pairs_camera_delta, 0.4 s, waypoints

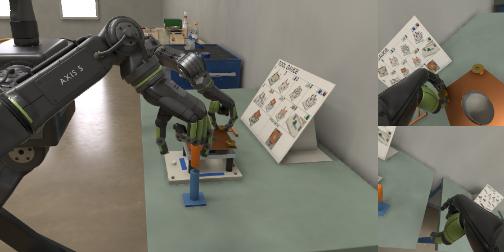R -8 43 616, -1 93 38, 99 5 -10, 41, tips 15 9 124, 15 85 126, 7 44 74, -10 40 66, -22 39 60. L 106 1 1079, -2 93 38, -99 3 -12, 19, tips 19 -30 124, 24 -63 125, 6 -65 125, -9 -40 61, -21 -40 55. Base. Camera 517, 2 -93 -37

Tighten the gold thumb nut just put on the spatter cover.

R: position x=-1 y=+0 z=+0 rotation rx=-0.1 ry=+0.0 rz=-0.1 grip=-1 thumb thumb_x=-1 thumb_y=+0 thumb_z=+0 index index_x=-1 index_y=-1 index_z=+0 middle middle_x=+0 middle_y=+0 middle_z=+0 ring ring_x=+0 ring_y=+0 ring_z=+0 little little_x=+0 little_y=+0 little_z=-1 | L: position x=+0 y=-1 z=+2 rotation rx=-0.5 ry=+14.8 rz=+5.6 grip=-16 thumb thumb_x=-3 thumb_y=-20 thumb_z=-7 index index_x=-2 index_y=+12 index_z=-4 middle middle_x=-1 middle_y=+10 middle_z=-4 ring ring_x=-1 ring_y=-1 ring_z=-3 little little_x=+0 little_y=+0 little_z=-3 | base forward=+0 left=+0 turn_left=+0.0
